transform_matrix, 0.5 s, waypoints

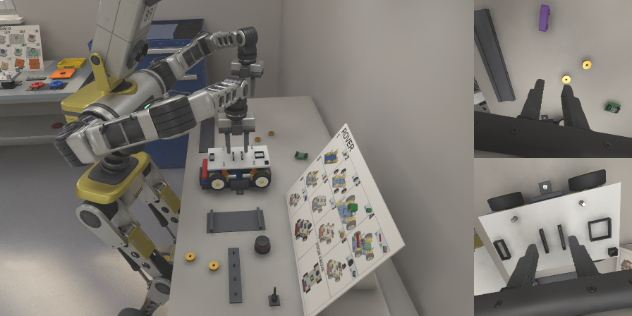R 377 71 125, 0 -1 -100, 94 34 0, 44. L 330 360 181, 0 0 -100, 100 1 0, 26. Base. Camera 665 -789 753, -26 76 -59, 95 30 -3
right matrix: -0.343 0.939 0.001 0.377 0.939 0.343 -0.007 0.071 -0.007 -0.001 -1.000 0.125; gripper: 0.044
left matrix: -0.014 1.000 0.002 0.330 1.000 0.014 -0.005 0.360 -0.005 0.002 -1.000 0.181; gripper: 0.026
base: 0.000 0.000 0.000

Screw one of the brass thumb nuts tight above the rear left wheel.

right matrix: -0.370 0.929 -0.004 0.371 0.929 0.370 -0.001 -0.020 0.001 -0.004 -1.000 0.123; gripper: 0.038
left matrix: -0.014 1.000 0.002 0.330 1.000 0.014 -0.005 0.360 -0.005 0.002 -1.000 0.182
